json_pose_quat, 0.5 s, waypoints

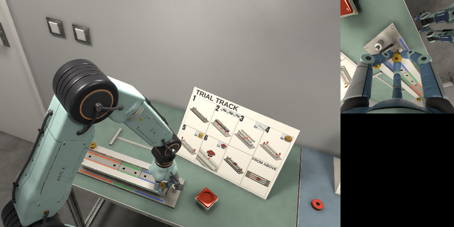R 323 -215 88, 0 0 -100, -42 91 0, 19, tips 0 -18 146, 15 9 147, -15 8 146. Base. Camera -194 -376 1011, 67 20 -71, 34 -94 6
{"arm": {"position": [0.323, -0.215, 0.088], "rotation": [0.001, -0.216, 0.976, 0.001], "gripper": 0.019, "thumb": [0.000, -0.018, 0.146], "index": [0.015, 0.009, 0.147], "middle": [-0.015, 0.008, 0.146]}, "base": [0.000, 0.000, 0.000]}

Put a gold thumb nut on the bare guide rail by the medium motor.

{"arm": {"position": [0.323, -0.217, 0.085], "rotation": [0.000, -0.216, 0.976, -0.003], "gripper": 0.004, "thumb": [0.000, -0.010, 0.144], "index": [0.006, 0.002, 0.142], "middle": [-0.007, 0.003, 0.143]}}
